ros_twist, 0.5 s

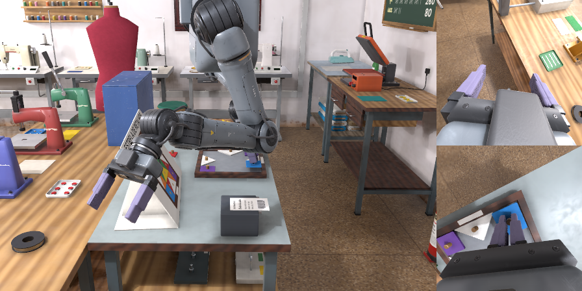R -150 -117 903, -24 12 -96, 42 91 1, 11. L 306 563 1096, 49 59 -64, 77 -64 0, 94. Base. Camera 202 1301 1489, -14 -93 -34, -99 15 0

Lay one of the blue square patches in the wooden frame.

right_twist: {linear: {x: -0.001, y: 0.003, z: -0.044}, angular: {x: 0.00, y: 0.00, z: 0.00}}
right_gripper: {position: 0.000}
left_twist: {linear: {x: 0.000, y: 0.000, z: 0.000}, angular: {x: 0.00, y: 0.00, z: 0.00}}
left_gripper: {position: 0.094}
cmd_vel: {linear: {x: 0.000, y: 0.000}, angular: {z: 0.000}}
